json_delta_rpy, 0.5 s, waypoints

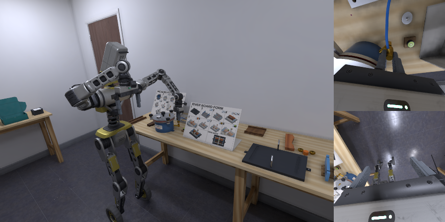R 499 -199 437, 0 0 -100, 0 -100 0, 110. L 295 460 97, -3 -9 -100, 91 -42 1, 18. Base. Camera 1200 -711 699, -63 71 -33, 77 64 -9

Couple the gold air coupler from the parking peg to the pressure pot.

{"right": {"position": {"x": 0.0, "y": -0.3, "z": 0.0}}, "left": {"position": {"x": 0.4, "y": 0.3, "z": -7.7}, "grip": 0.00}, "base": {"forward": -0.2, "left": 0.0, "turn_left": 0.0}}
